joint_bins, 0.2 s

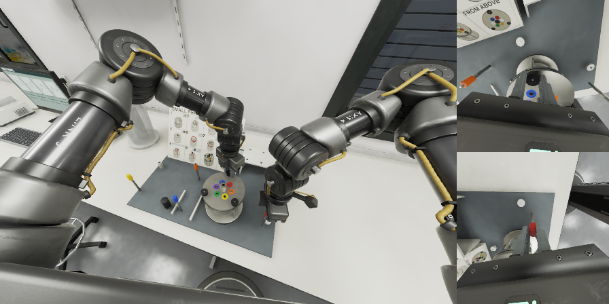R joints 103 11 -107 135 -71 -1 120, 347 -103 189, 0 0 -100, -100 -3 0, 15. L joints 109 -1 -127 94 -51 17 -36, 512 41 171, 0 0 -100, -65 -76 0, 25. Torso joints 891. Base. Camera 130 7 688, 69 7 -72, 10 -99 0

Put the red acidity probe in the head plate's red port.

128 129 128 129 128 128 128 0 130 127 126 128 131 129 90 1 128 128 128 128
